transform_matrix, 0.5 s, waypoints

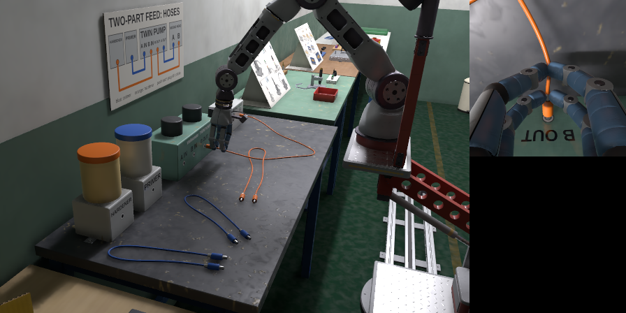R 806 203 57, 7 1 -100, -1 100 1, 0, tips 18 -6 147, 18 7 147, -18 9 147, -18 -10 147. Base. Camera 280 1584 654, 29 -87 -39, -94 -33 4
matrix: -0.998 -0.012 0.068 0.806 -0.012 1.000 0.008 0.203 -0.068 0.007 -0.998 0.057; gripper: 0.000; thumb: 0.018 -0.006 0.147; index: 0.018 0.007 0.147; middle: -0.018 0.009 0.147; ring: -0.018 -0.010 0.147
base: 0.000 0.000 0.000

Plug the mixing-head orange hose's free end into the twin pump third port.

matrix: -0.998 -0.013 0.069 0.812 -0.012 1.000 0.008 0.203 -0.069 0.007 -0.998 0.057; thumb: 0.019 0.014 0.136; index: 0.018 -0.020 0.131; middle: -0.018 -0.017 0.132; ring: -0.018 0.016 0.133
base: 0.000 -0.001 0.000
